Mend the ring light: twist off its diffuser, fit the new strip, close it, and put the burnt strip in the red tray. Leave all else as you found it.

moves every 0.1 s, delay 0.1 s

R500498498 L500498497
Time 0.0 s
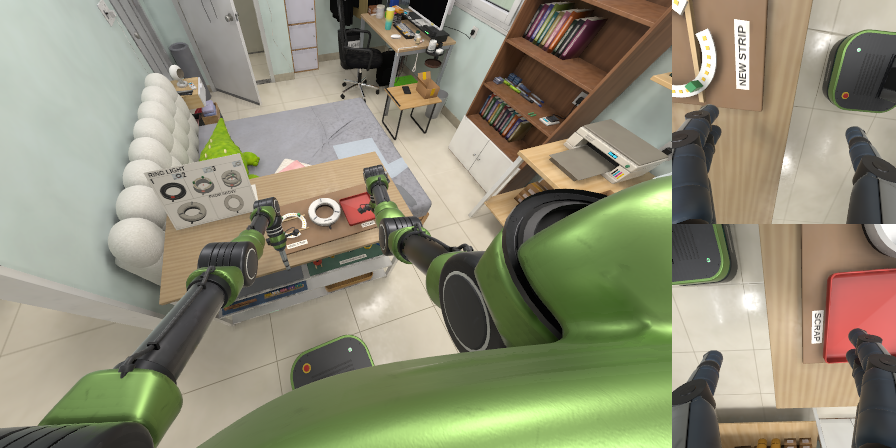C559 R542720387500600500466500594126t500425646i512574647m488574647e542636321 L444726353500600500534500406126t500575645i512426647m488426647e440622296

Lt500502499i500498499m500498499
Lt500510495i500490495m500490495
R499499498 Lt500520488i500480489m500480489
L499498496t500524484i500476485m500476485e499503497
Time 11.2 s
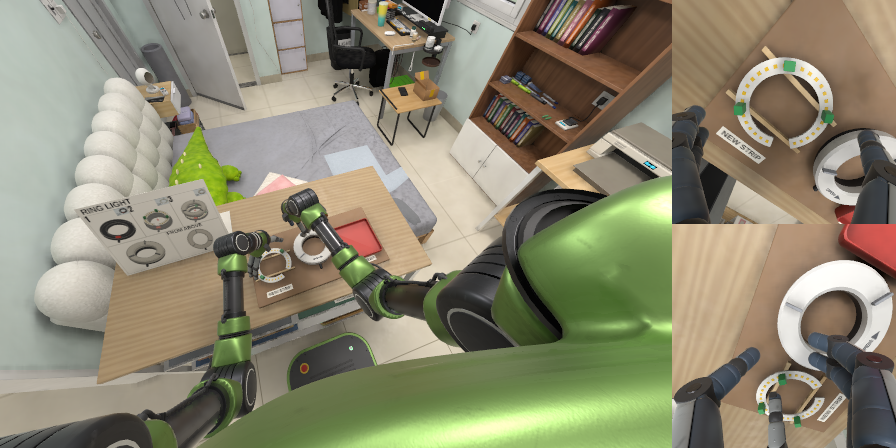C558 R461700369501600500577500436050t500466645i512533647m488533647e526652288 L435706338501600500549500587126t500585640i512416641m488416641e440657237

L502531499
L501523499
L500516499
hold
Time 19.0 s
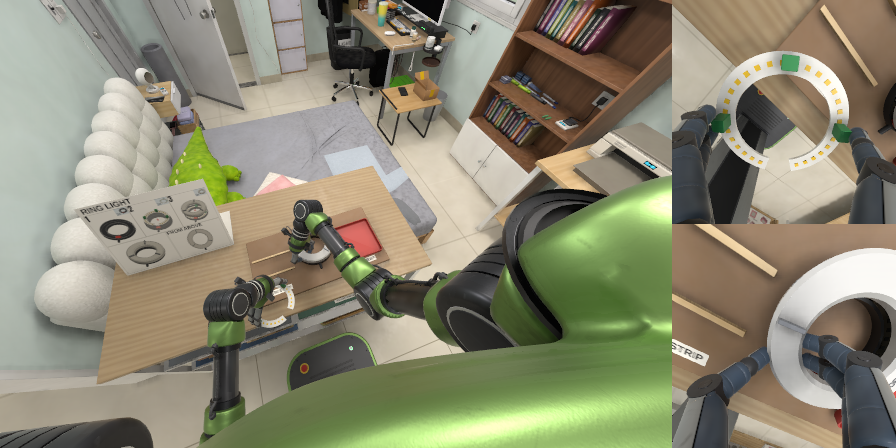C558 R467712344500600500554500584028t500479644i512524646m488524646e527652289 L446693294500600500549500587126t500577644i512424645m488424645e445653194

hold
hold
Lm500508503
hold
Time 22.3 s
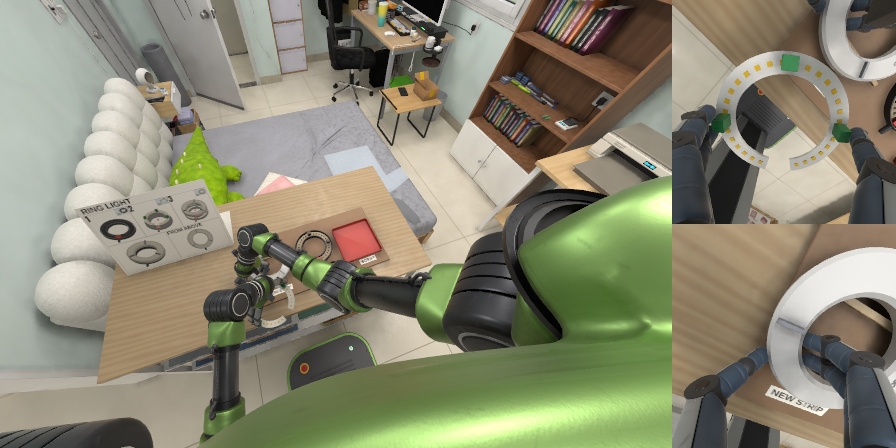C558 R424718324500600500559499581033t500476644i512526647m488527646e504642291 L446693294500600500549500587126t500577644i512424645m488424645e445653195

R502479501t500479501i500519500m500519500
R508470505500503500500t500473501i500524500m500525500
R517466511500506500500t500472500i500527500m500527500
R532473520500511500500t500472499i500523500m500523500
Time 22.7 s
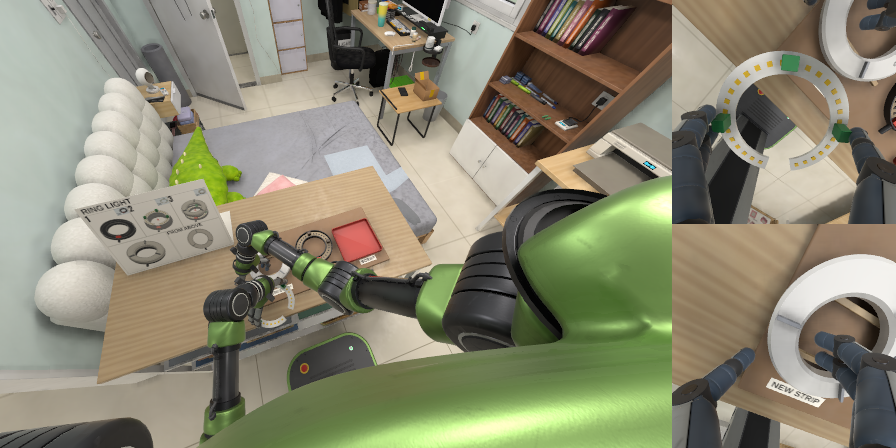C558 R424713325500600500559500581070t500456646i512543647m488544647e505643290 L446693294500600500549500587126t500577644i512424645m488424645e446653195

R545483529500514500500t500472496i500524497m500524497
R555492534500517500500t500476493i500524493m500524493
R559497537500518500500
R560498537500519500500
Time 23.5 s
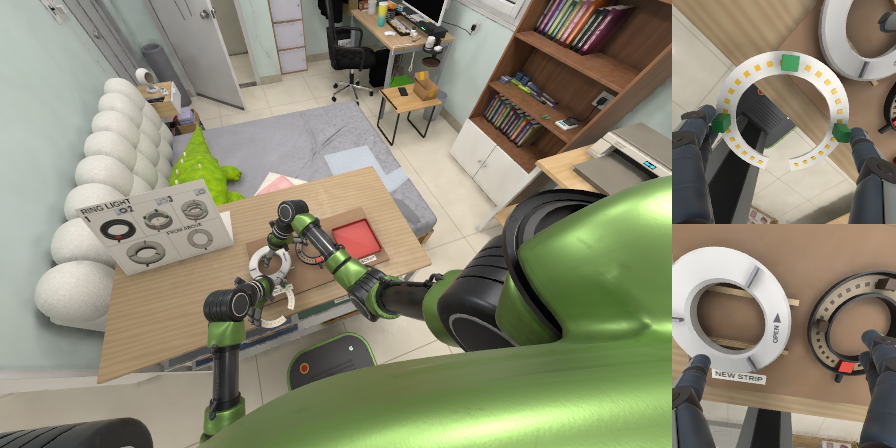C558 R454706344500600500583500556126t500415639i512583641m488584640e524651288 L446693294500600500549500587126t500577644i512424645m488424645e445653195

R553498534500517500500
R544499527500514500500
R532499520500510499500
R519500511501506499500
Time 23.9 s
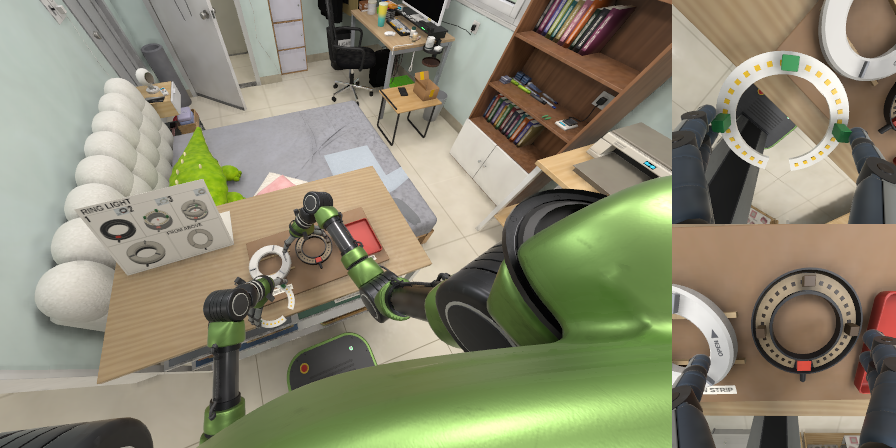C558 R471705355500600500592500540126t500415639i512584641m488584640e531653288 L446693294500600500549500587126t500577644i512424645m488424645e445653195

R510499505
hold
R502499500500501500500
hold
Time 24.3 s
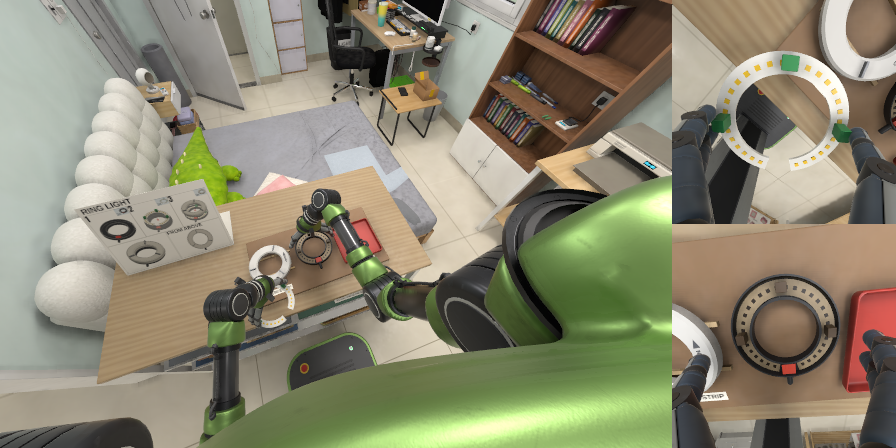C558 R475706358500600501594499535126t500415639i512584641m488584640e532653287 L446693294500600500549500587126t500577644i512424645m488424645e445653195

hold
R501510499
R501520498
R501528498
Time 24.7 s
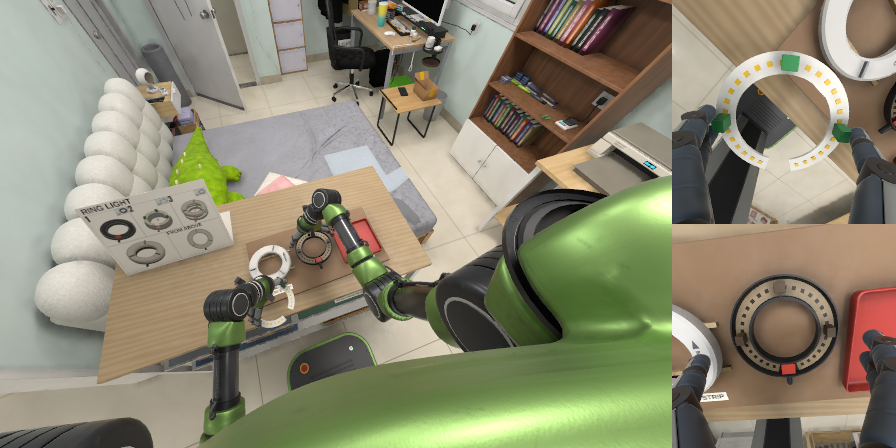C558 R476706358500600500594500534126t500415639i512584641m488584640e532653287 L446693294500600500549500587126t500577644i512424645m488424645e445653195

R501530498
R501525499
R501518499
R501510499
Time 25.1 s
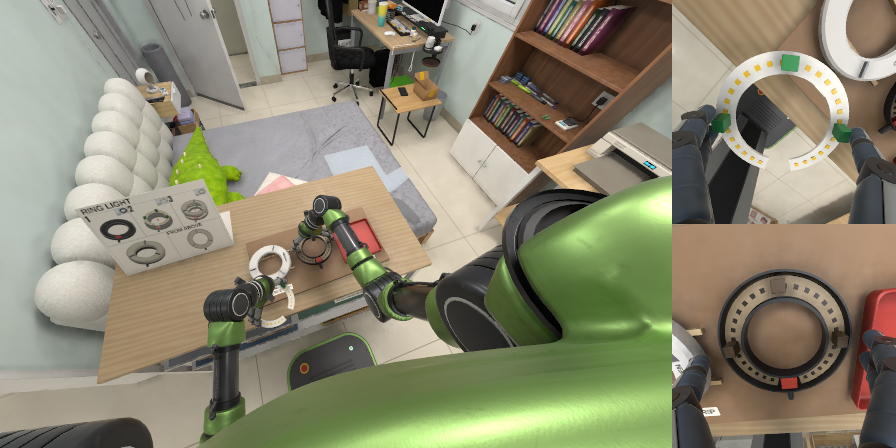C558 R476715358500600500594500534126t500415639i512584641m488584640e533653287 L446693294500600500549500587126t500577644i512424645m488424645e445653195

hold
hold
hold
R500500499
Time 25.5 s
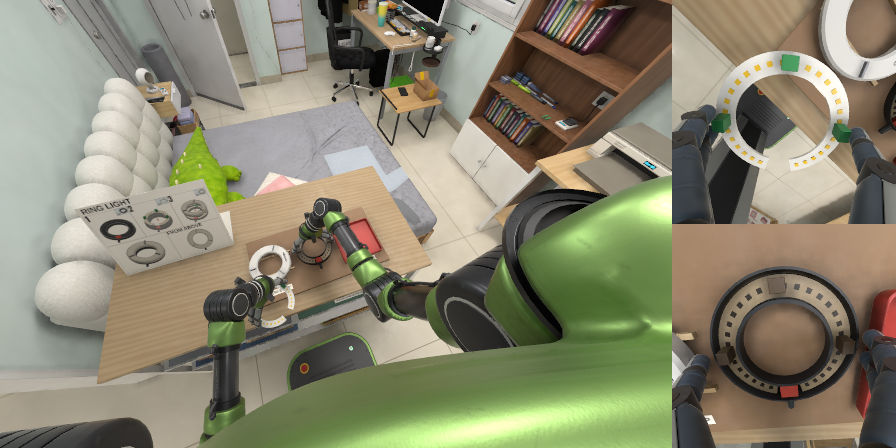C558 R476718358500600500594500534126t500415639i512584641m488584640e533653287 L446693294500600500549500587126t500577644i512424645m488424645e445653195

hold
Rt500502502i500495503m500497503
Rt500509506i500487506m500489506
Rt500510506m500488506
Rt500512504i500490503m500488504
Rt500501500i500502499m500499500
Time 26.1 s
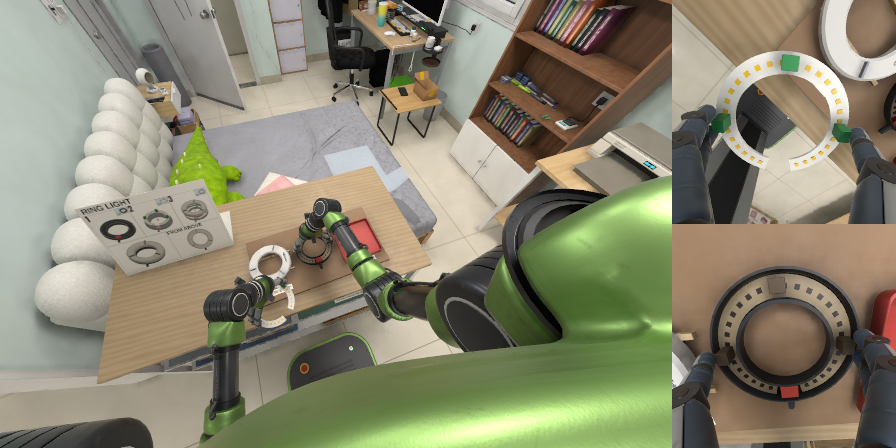C558 R476718358500600500594500534126t500421643i512576645m488577645e532653287 L446693294500600500549500587126t500577644i512424645m488424645e445653195

Rt500503501i500500501m500499500
Rt500506503i500497502m500497502
Ri500495502
R501499499t500513505i500488504m500489504
R501493499t500512505
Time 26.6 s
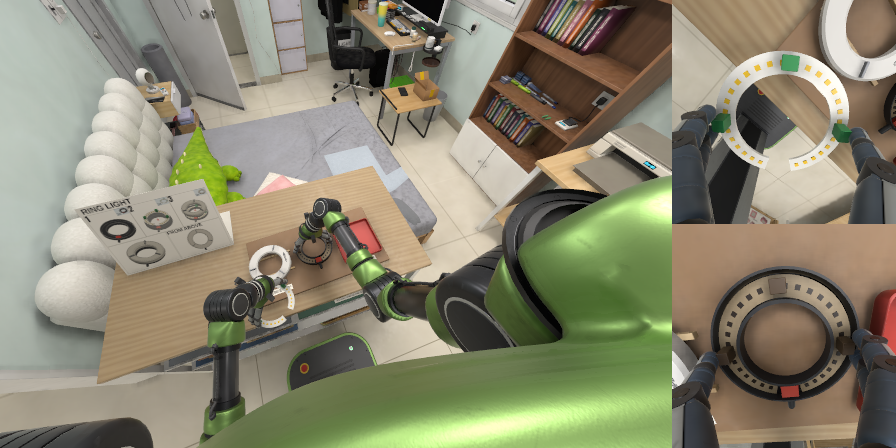C558 R476717358500600500594500534126t500423644i512576645m488576645e532653288 L446693294500600500549500587126t500577644i512424645m488424645e445653195

R502485500i500489504 L501500501
R505474500500501500500 L504501507500502500500
R512468501500504500500i500490504m500491503 L508503517500505500500
R529472503500510500500 L515506530500510500500
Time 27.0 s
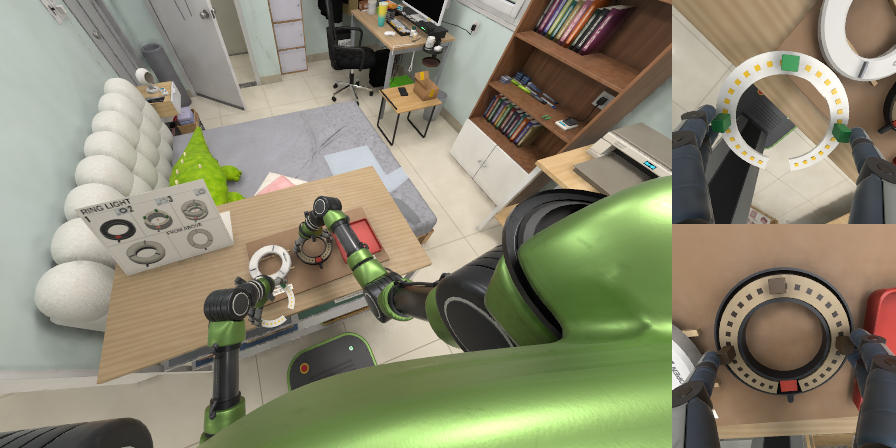C558 R476714358500600500594500534126t500423644i512575646m488574646e533653287 L446693295500600500550500587126t500577644i512424645m488424645e445654195

R546481506500516500500 L521508543500514500500
R559491507500521500500 L525511553500517500500
R565496508500524500500 L528511558501518500500
R568498508500525500500 L529512561501519499500
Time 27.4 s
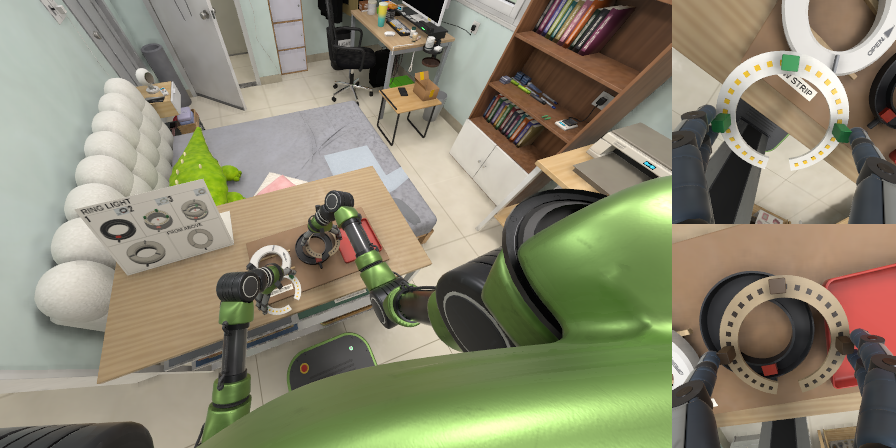C558 R488707359500600500598500521126t500423644i512575646m488574646e538655283 L452696307500600499560501580126t500577644i512424645m488424645e443657208

R568498508500525500500 L530512561501519499500
R568498508500525500500 L529512561501519499500
R568499508500524499500 L529511561501519499500
R565499507500523499500 L529511562501520499500
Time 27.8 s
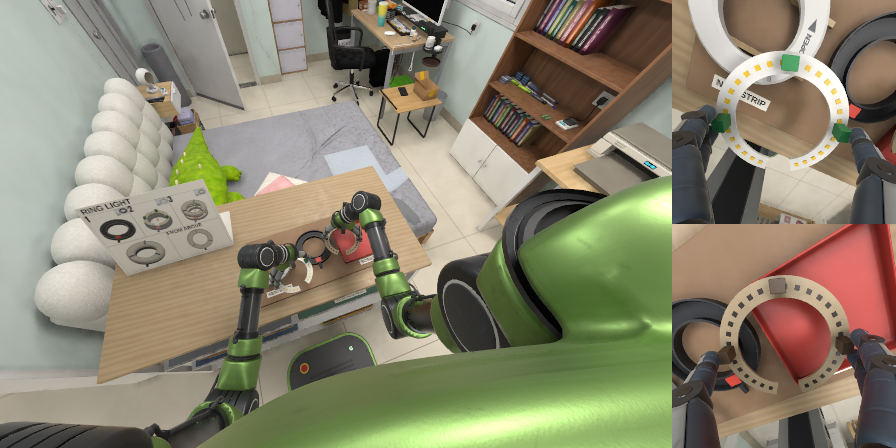C558 R509707362499600500600501494126t500423644i512575646m488574646e543657276 L461700326500600499575500566126t500577644i512424645m488424645e443658229

R560499507500522499500 L529511561501519499500
R548499505500518499500 L528511559501519499500
R535499503501513499500 L525510554501517499500
R521499501 L520507543501514499500
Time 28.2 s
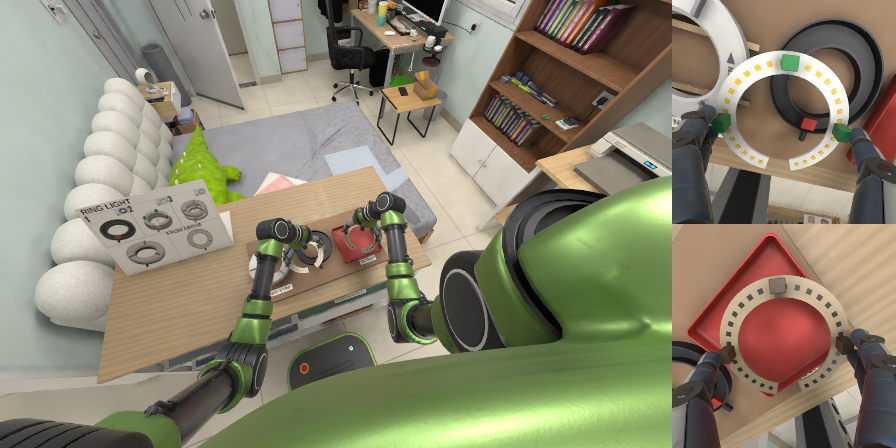C558 R528707364499600500595501470126t500423645i512575646m488574646e546657273 L470704345501600499587500549126t500577644i512424645m488424645e445654250

L515505531501510500500
L509502518501506500500
R501499499500501500500 L504501508
hold
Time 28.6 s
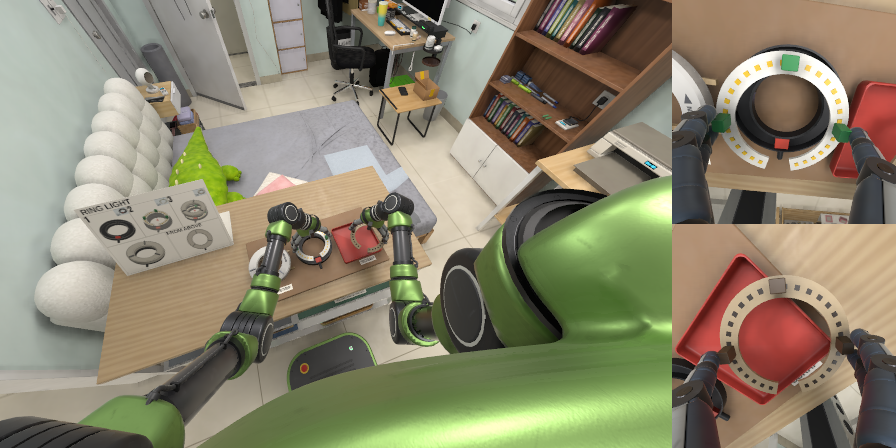C558 R533707364500600500593500464126t500423645i512575646m488574646e546657271 L475707356501600500593499537126t500577644i512424645m488424645e447648264

hold
R499499499
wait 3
L499499499
R498499499
L498499499
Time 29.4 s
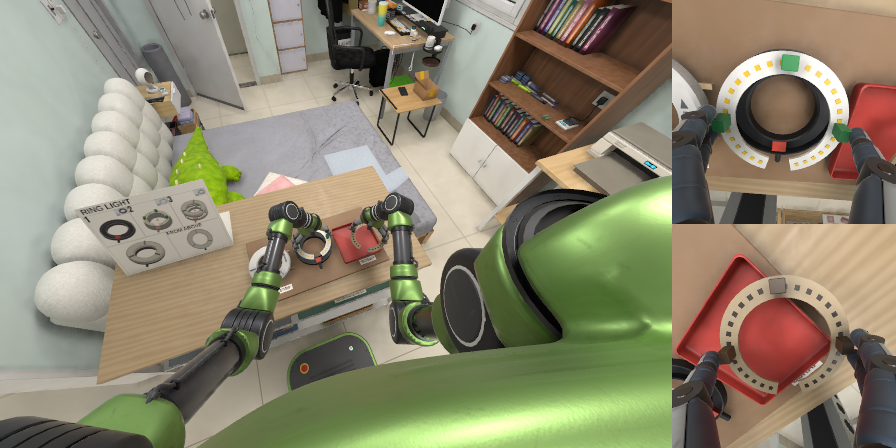C558 R533707365500600500593500463126t500423645i512575646m488574646e546657272 L476707357501600500593499536126t500577644i512424645m488424645e448648265

hold
L499499499
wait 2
L500507499500501500500
L501515499
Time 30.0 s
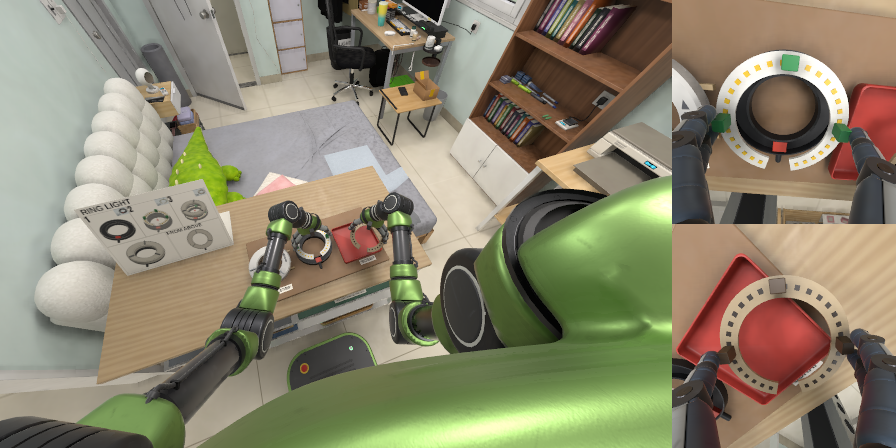C558 R533707365500600500593500463126t500423645i512575646m488574646e546657272 L475707358501600500593499536126t500577644i512424645m488424645e448648265

L501521498
L500523498
L500520499
L499516499
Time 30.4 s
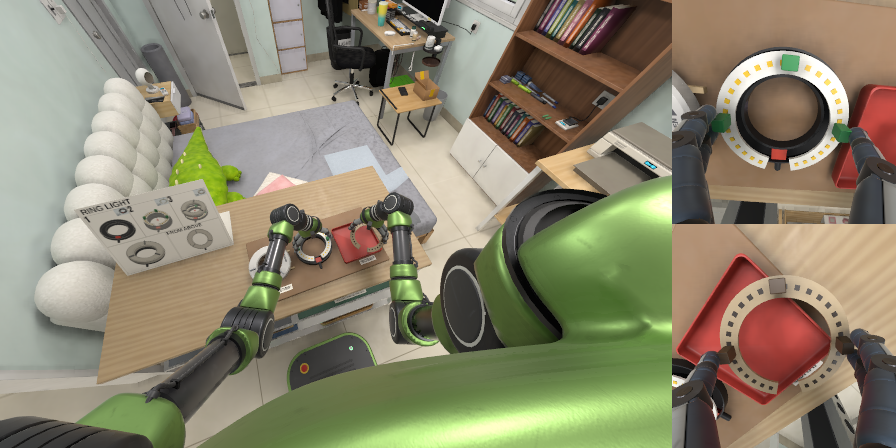C558 R533707365500600500593500463126t500423645i512575646m488574646e546657272 L476712358501600500594499535126t500577644i512424645m488424645e448648266

L499512499500500500500
L499509498
L500506498
hold
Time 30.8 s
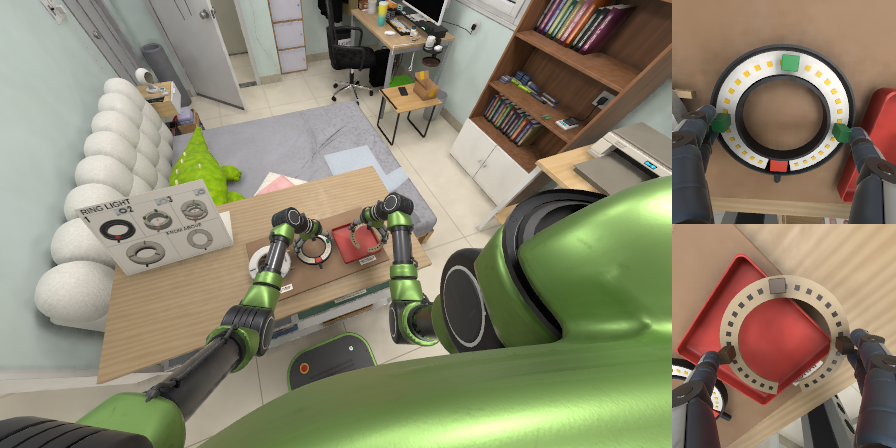C558 R533707365500600500593500463126t500423645i512575646m488574646e546657272 L476717358501600499594499535126t500577644i512424645m488424645e448647267

hold
hold
L499499499
hold
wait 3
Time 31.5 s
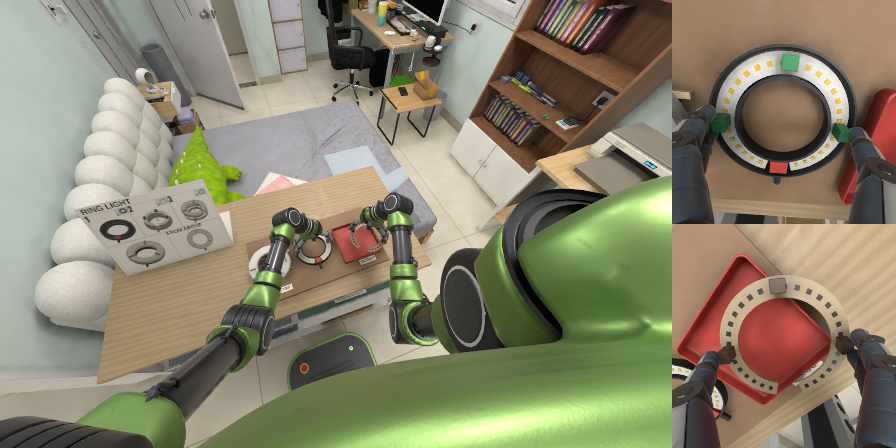C558 R533707365500600500593500463126t500423645i512575646m488574646e546657272 L476717358501600499594500535126t500577644i512424645m488424645e448647267

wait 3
Lt500493503i500504502m500508503
L500499499500500500500t500497502i500502501m500504502
Lt500501500i500500499m500499500
Lt500501500i500498499m500498499
Lt500502499i500497498m500497498
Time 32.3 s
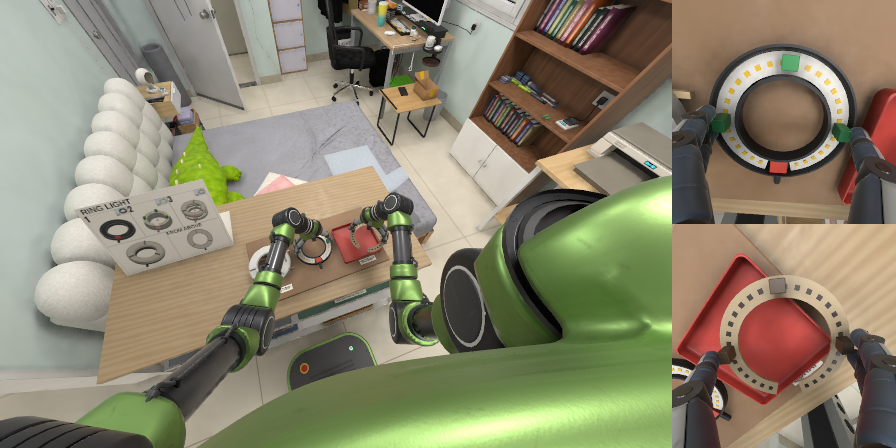C558 R533707365500600500593500463126t500423645i512575646m488574646e546657272 L476717358501600499594500535126t500578644i512424645m488423645e448647267

Lt500503498i500496498m500496497
Lt500509494i500492495m500492495
Lt500507496i500495497m500495497
Lt500504497
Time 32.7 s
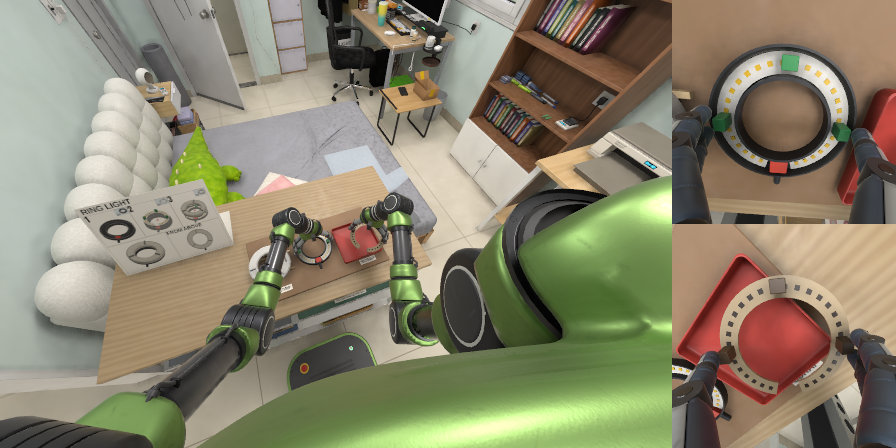C558 R533707365500600500593500463126t500423645i512575646m488574646e546657272 L476717358501600499594500535126t500582642i512419642m488419642e448647267

hold
hold
L499494499
L499485498500500499500
L494475497500497499500
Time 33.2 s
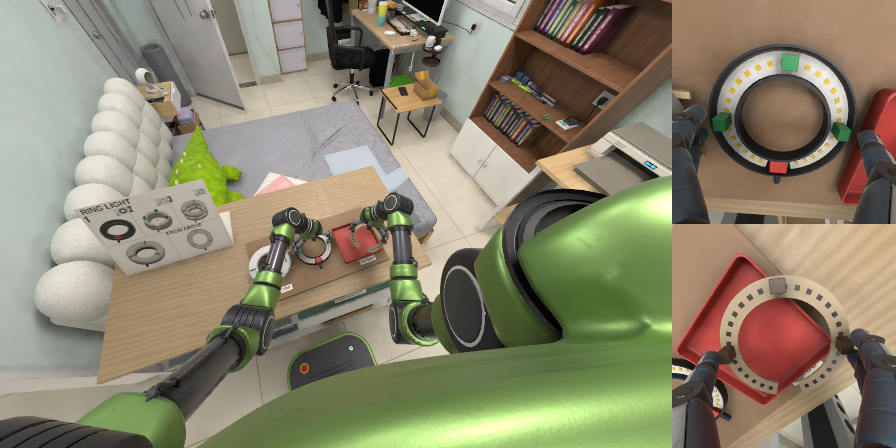C558 R533707365500600500593500463126t500423645i512575646m488574646e546657272 L476717358501600499594500535126t500586639i512416641m488416641e448647267

L485468496500491500500
L471471494500482500500
L457480492500473500500
L447490490500467500500
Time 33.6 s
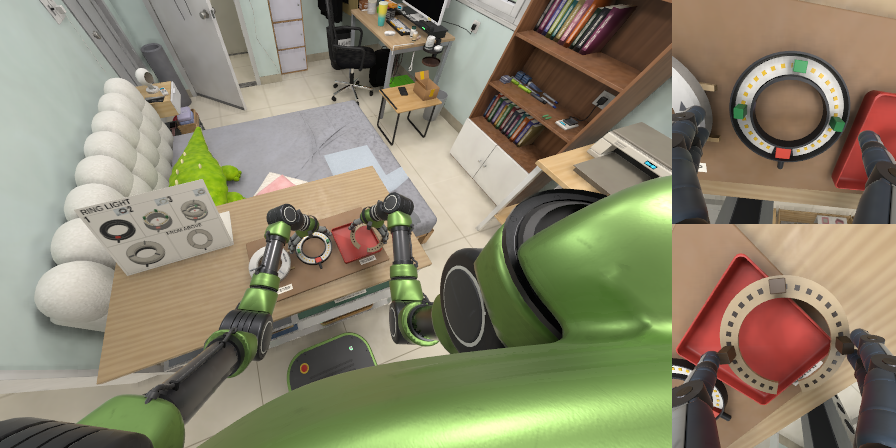C558 R533707365500600500593500463126t500423645i512575646m488574646e546657272 L472709357501600499591499542126t500586639i512416641m488416641e446649264

L442496490500464501500
L442498490500463501500
L443499490500464501500
L451500491500469501500
